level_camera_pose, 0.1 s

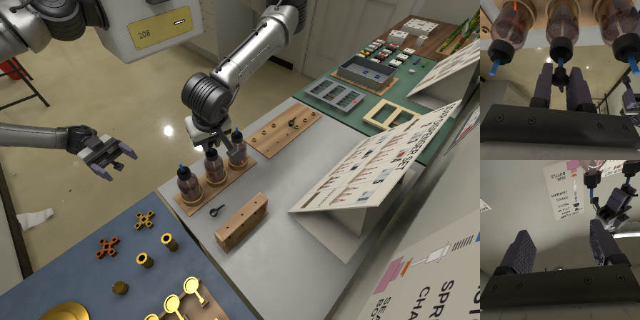R -344 457 363, 85 -1 -53, 53 0 85, 74. L -94 416 398, -14 96 26, -89 0 -46, 22. Base. Camera 608, -3 78 63, 100 3 0
R414614341585499447553500585074 L476604349486596526411500454022 B500500500

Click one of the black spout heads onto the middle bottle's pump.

L476606350486596526411500454000
